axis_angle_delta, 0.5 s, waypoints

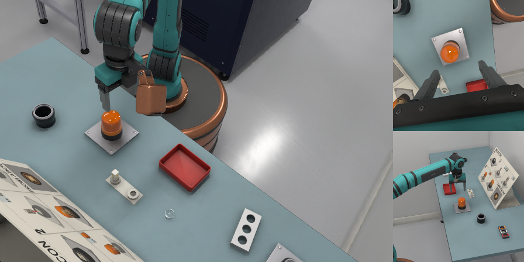R 531 367 154, 0 0 -100, -99 -12 0, 81. Camera 876 900 854, -49 -38 -78, -74 65 15

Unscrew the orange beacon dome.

position: 2.2 -1.1 -4.5; rotation: -0.14 -0.09 0.99 3.7; gripper: 8.4
